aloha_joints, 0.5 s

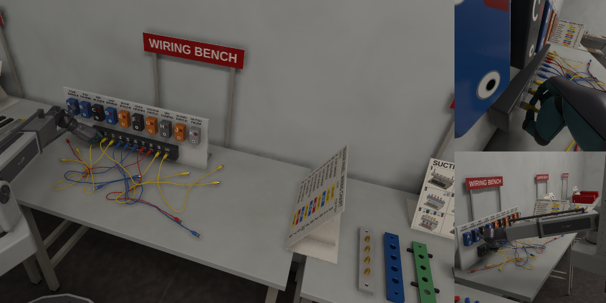R joints -39 81 159 -45 -76 129, 674 324 57, 44 14 -89, 32 -95 0, 0, tips 16 37 104, 19 58 103, 7 33 70, -8 28 64, -17 31 56. Torso joints 680. Base. Camera -146 -984 1047, 68 44 -58, 58 -81 6
[-0.678, 1.409, 0.159, -0.794, -1.324, 2.259, 0.00, 0.016, 0.037, 0.104, 0.019, 0.058, 0.103, 0.007, 0.033, 0.070, -0.008, 0.028, 0.064, -0.017, 0.031, 0.056, 0.680, 0.000, 0.000, 0.000]

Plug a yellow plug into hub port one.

[-0.681, 1.408, 0.157, -0.793, -1.324, 2.257, 0.00, 0.017, 0.039, 0.103, 0.020, 0.056, 0.102, 0.007, 0.033, 0.070, -0.008, 0.028, 0.064, -0.017, 0.031, 0.057, 0.680, 0.000, 0.000, 0.000]
